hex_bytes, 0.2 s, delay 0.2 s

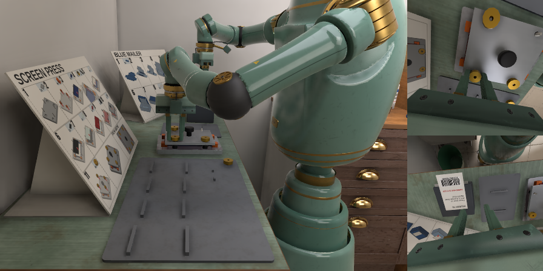R 7 172 1178, 0 100 0, 19 0 -98, 40. L -70 280 842, 0 100 0, 99 0 12, 25. Base. Camera 334, 2 31 95, 100 -5 0

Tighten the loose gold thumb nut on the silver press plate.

800800800800800800A2B800800800800800800CC1800800800
